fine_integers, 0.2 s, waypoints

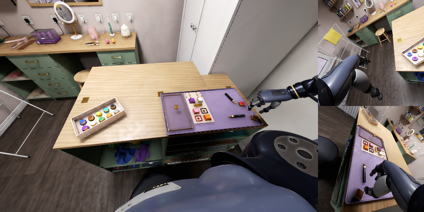R 240 -617 82, 1 0 -100, 65 76 1, 22, tips 15 21 125, 15 73 125, 6 44 74, -10 40 66, -21 39 59. L 380 421 309, 0 0 -100, -97 -26 0, 96, tips 15 12 123, 21 -106 124, 4 -106 125, -13 -107 122, -28 -104 102. Camera 120 -29 532, 58 -23 -78, -37 -93 0
24028,-61719,8187,10914,29390,109,2228,1486,2108,12454,1493,7310,12536,640,4363,7435,-999,4024,6578,-2137,3914,5947,38036,42058,30946,-24915,19101,-59,9600,1504,1198,12309,2110,-10567,12423,399,-10621,12530,-1255,-10690,12154,-2816,-10438,10222

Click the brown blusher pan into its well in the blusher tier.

22862,-64580,7209,11059,29347,16,2249,1570,2166,12451,1486,7303,12532,632,4396,7405,-1007,4020,6475,-2159,3957,5899,38047,42085,30947,-24914,19099,-51,9600,1503,1197,12309,2111,-10564,12424,399,-10618,12530,-1256,-10692,12154,-2816,-10436,10223
